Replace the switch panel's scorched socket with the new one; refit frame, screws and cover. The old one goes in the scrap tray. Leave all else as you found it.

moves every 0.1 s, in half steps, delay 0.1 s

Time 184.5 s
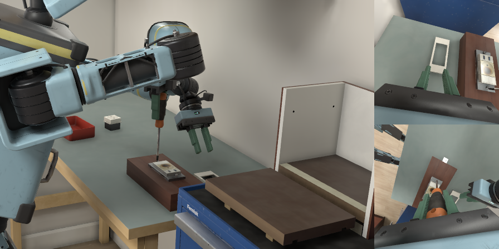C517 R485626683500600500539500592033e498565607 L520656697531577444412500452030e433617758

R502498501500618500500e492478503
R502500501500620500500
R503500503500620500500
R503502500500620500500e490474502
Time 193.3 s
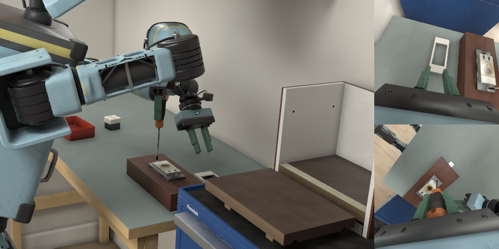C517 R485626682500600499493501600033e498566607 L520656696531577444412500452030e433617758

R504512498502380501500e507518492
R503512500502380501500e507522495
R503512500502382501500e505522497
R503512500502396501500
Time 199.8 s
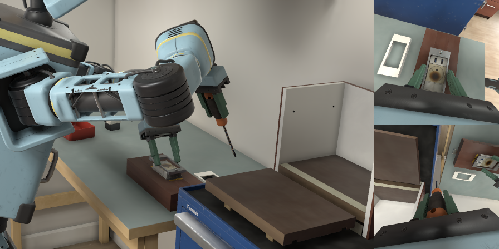C517 R522604622540589522426517565033e490569534 L493655669528582450413500451053e432619758

L524494588
L528504602
L530502603
L530500603
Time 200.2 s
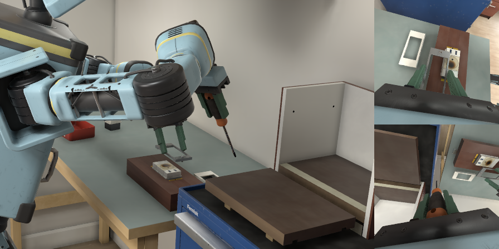C517 R522604622540589522426517565033e490569534 L497652683528582450413500451053e425615765

R498500499 L531504601
L531516599
L524536588
L515558556
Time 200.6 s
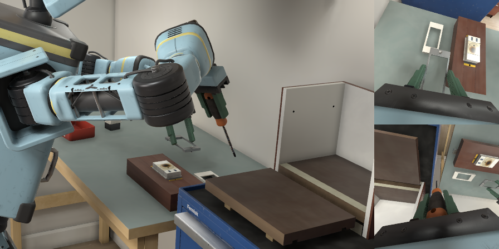C517 R522604622540589522426517565033e490569534 L505654708528582450412500452053e420613769

L504576522
L500572503
L500556500
L500538500
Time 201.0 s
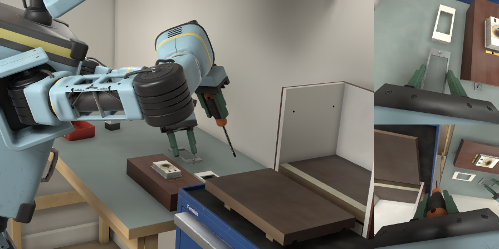C517 R522605622540589522426517565033e490569534 L507668716528582450413500452053e419618767

L500526500
L498512499
hold
hold
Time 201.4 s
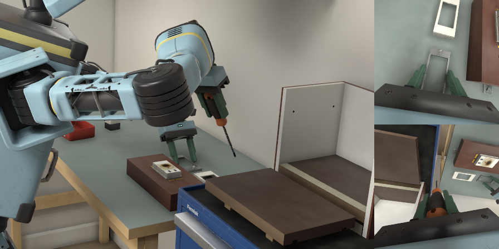C517 R522604622540589522426517565033e490569534 L507674716528582450413500451053e418620766

hold
L500502500500502500519
hold
hold
hold
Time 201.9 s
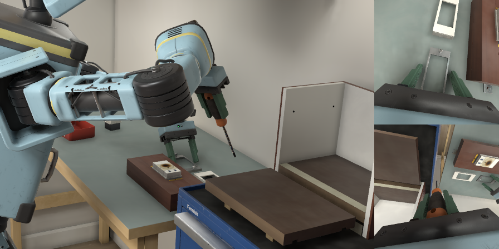C517 R522605622540589522426517565033e490569534 L507674716528582449412500452069e418620766

L500492500
L500480500
L500462500
L500440500
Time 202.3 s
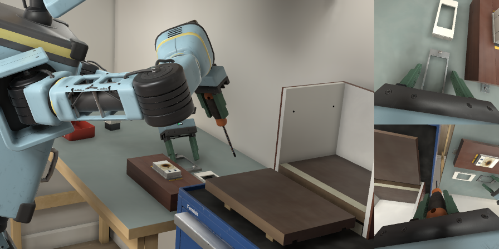C517 R522604622540589522426517565033e490569534 L507671716528582450412500452072e419619767

L498422493
L494410479e508460512
L487426454502500501503e512466508
L479456426
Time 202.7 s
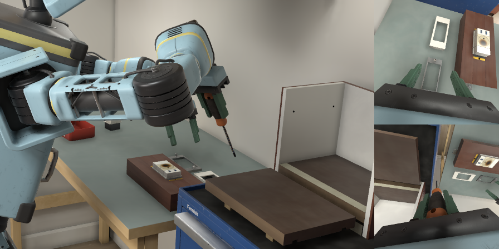C517 R522604622540589522426517565033e490569534 L506654712528582450412501452072e419613769

L474486405499500502493
L472494396
L470500394500500500492
L469500396
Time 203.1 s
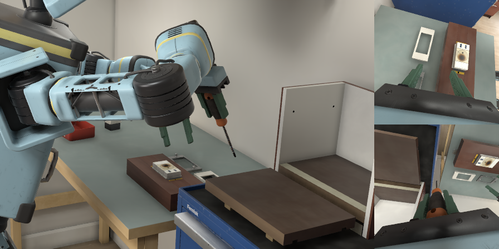C517 R522604622540589522426517565033e490569534 L500650692527582450412500452066e423612767

L472500404
L476500418
L482502439
L486500458
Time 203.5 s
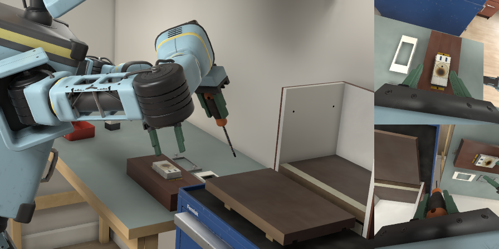C517 R522604622540589522426517565033e490569534 L494650673528582450412500452066e431615761

L493498478498500499503
L498500490
L500500497500500500496
L500500500
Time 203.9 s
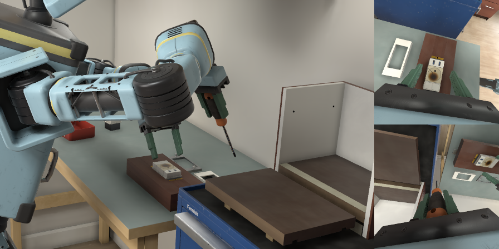C517 R522604622540589522426517565033e490569534 L493650668528582450412500452069e433617758

hold
L502500501500500500506
hold
L500500500
hold
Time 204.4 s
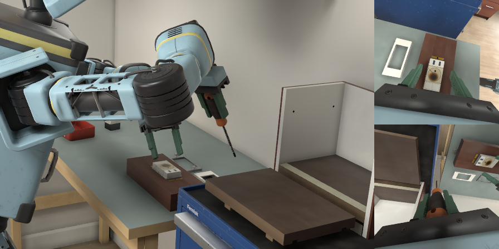C517 R522604622540589522426517565033e490569534 L493650668528582450412500452065e433617758

hold
hold
L500510500
L500524500499502502500
L500534500
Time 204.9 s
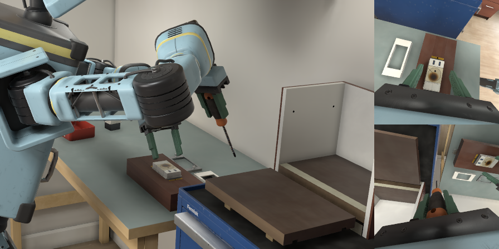C517 R522604622540589522426517565033e490569534 L493651668528582450412500452065e433617758

L502538501500500500500
L500532500
L500522500
L500510500
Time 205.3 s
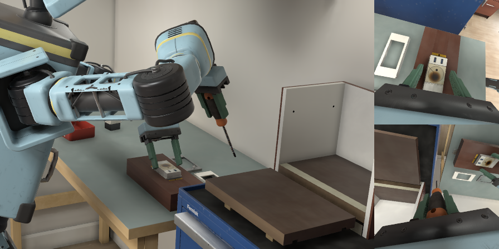C517 R522604622540589522426517565033e490569534 L493659668527582450412500452065e431621757

hold
hold
L500500500500500500460
L500500500500500500460
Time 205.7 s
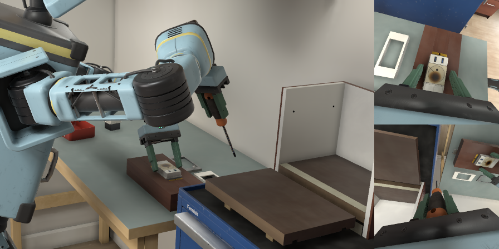C517 R522604622540589522426517565033e490569534 L493660668527582450412500452065e431621757

L500500500500500500460
L500500500500500500460
L500500500500500500490
L500500500500500500490
L500500500500500500490
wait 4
L500486500e505486504
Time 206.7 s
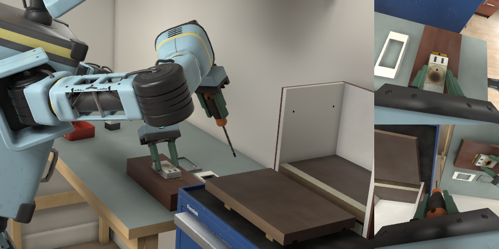C517 R522604622540589522426517565033e490569534 L493660668527582450412500452044e431621757

L500472500
L500460500
L499456502
L498442506
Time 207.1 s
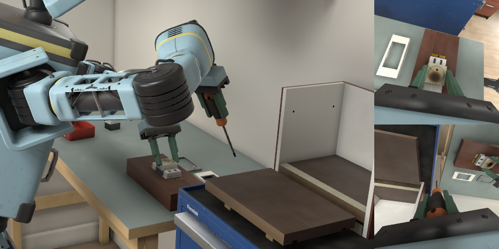C517 R522604622540589522426517565033e490569534 L493655668527582450412500452044e432618758

L490436515
L465458544
L441486573
L430502590
